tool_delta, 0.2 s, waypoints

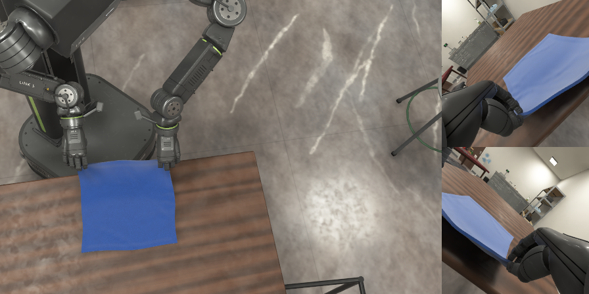R -206 1525 565, 5 94 -33, 15 -34 -93, 0, tips 14 36 103, 18 49 105, 3 48 104, -10 45 103, -24 46 92. L 15 1525 585, -1 100 2, -10 -2 99, 0, tips 13 -36 102, 18 -49 105, 3 -47 104, -10 -45 102, -23 -46 92. Camera 1597, 11 92 38, 99 -12 0

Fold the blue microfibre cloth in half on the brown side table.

R494474482491500499500t501509497i499492497m500497499r500500500l500500500 L507544493493500494500t501493497i500506498m500502499r500501500l500499500
